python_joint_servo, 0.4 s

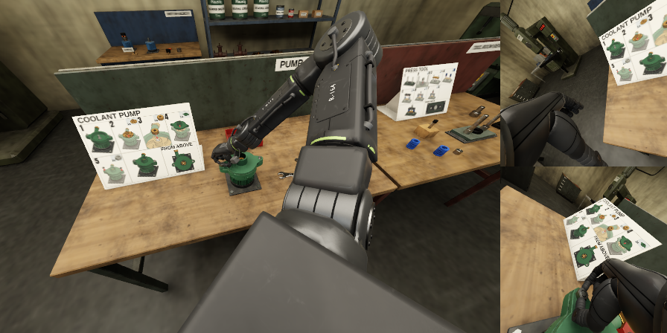R joints -24 120 -17 122 6 -13 106, 439 -372 118, 7 4 -100, 98 16 8, 7, tips 13 25 91, 15 50 92, 5 37 53, -8 34 48, -18 35 43. L joints 104 37 -91 105 69 -81 69, 559 102 305, 0 0 -100, -100 0 0, 81, tips 13 10 103, 18 -89 104, 3 -90 105, -11 -90 102, -24 -88 86. Torso joints 749. Base. Head -56 48. Camera 98 -67 598, 38 -56 -74, -83 -56 0
right.servo_j([-0.424, 2.089, -0.290, 2.125, 0.112, -0.228, 1.858])
right.gripper.move(0.007)
right.move_thumb(0.013, 0.025, 0.091)
right.move_index(0.015, 0.050, 0.092)
right.move_middle(0.005, 0.037, 0.053)
right.move_ring(-0.008, 0.034, 0.048)
right.move_little(-0.018, 0.035, 0.043)
left.servo_j([1.818, 0.652, -1.583, 1.827, 1.196, -1.410, 1.206])
left.gripper.move(0.081)
left.move_thumb(0.013, 0.010, 0.103)
left.move_index(0.018, -0.089, 0.104)
left.move_middle(0.003, -0.090, 0.105)
left.move_ring(-0.011, -0.090, 0.102)
left.move_little(-0.024, -0.088, 0.086)
torso.move(0.749)
base.move(0.000, 0.000, 0.000)
head.move(-0.970, 0.830)

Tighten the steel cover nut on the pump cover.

right.servo_j([-0.707, 2.104, 0.084, 2.286, 0.559, -1.056, 2.394])
right.gripper.move(0.000)
right.move_thumb(0.015, 0.033, 0.086)
right.move_index(0.017, 0.040, 0.086)
right.move_ring(-0.009, 0.035, 0.047)
right.move_little(-0.018, 0.034, 0.043)
left.servo_j([1.816, 0.652, -1.584, 1.828, 1.194, -1.409, 1.208])
torso.move(0.750)
head.move(-0.969, 0.830)
